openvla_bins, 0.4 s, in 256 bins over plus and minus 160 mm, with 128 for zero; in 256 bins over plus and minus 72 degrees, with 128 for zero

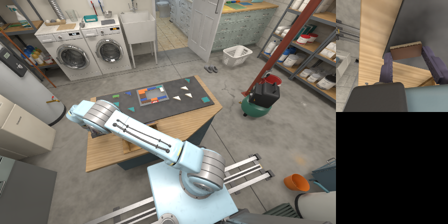R -475 127 798, 0 60 80, 63 -62 47, 50. Base. Camera 744, 0 -60 -80

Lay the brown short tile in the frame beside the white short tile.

132 116 119 128 127 127 151 128 128 128
